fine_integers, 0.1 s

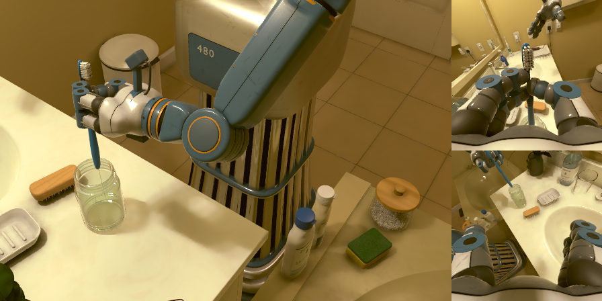R 505 -274 290, 35 74 -57, 77 -57 -27, 115, tips 0 -72 116, 15 70 117, -15 70 117. L 565 38 263, 11 -99 -10, -97 -9 -21, 0, tips 0 11 108, 15 -7 111, -15 -7 111. Camera 923 528 733, -58 -40 -71, -58 81 2
50517,-27401,28951,-21593,-9089,-9049,11460,0,-7163,11576,1532,7044,11744,-1531,7044,11744,56542,3807,26344,12679,-13980,13772,0,0,1123,10787,1538,-700,11142,-1512,-682,11136

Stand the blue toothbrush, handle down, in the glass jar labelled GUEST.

50556,-27386,28934,-21592,-9090,-9049,11460,0,-7162,11576,1532,7043,11744,-1532,7043,11744,56870,3907,22566,12758,-13936,13829,0,0,-382,9135,1538,93,10625,-1512,201,10517
